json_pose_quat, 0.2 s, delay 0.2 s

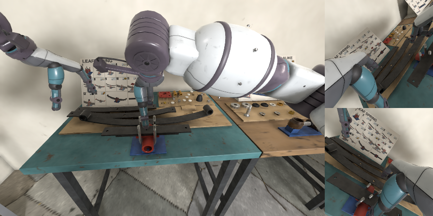R 651 25 159, 0 1 -100, 100 0 0, 84, tips 21 -13 152, 22 130 153, 8 54 98. L 698 276 203, 0 0 -100, -91 41 0, 119, tips 21 14 152, 30 -130 154, 6 -130 154. Base. Head -4 31. Camera 268 -6 400, 85 -6 -52, -7 -100 0
{"right": {"position": [0.651, 0.025, 0.159], "rotation": [0.003, -0.706, -0.708, -0.004], "gripper": 0.084, "thumb": [0.021, -0.013, 0.152], "index": [0.022, 0.130, 0.153], "middle": [0.008, 0.054, 0.098]}, "left": {"position": [0.698, 0.276, 0.203], "rotation": [0.000, -0.542, 0.841, 0.000], "gripper": 0.119, "thumb": [0.021, 0.014, 0.152], "index": [0.030, -0.130, 0.154], "middle": [0.006, -0.130, 0.154]}, "base": [0.000, 0.000, 0.000], "head": [-0.070, 0.542]}

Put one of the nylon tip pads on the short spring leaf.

{"right": {"position": [0.659, 0.020, 0.159], "gripper": 0.073, "thumb": [0.021, -0.002, 0.153], "index": [0.022, 0.123, 0.154], "middle": [0.008, 0.054, 0.093]}, "left": {"position": [0.698, 0.276, 0.204]}}
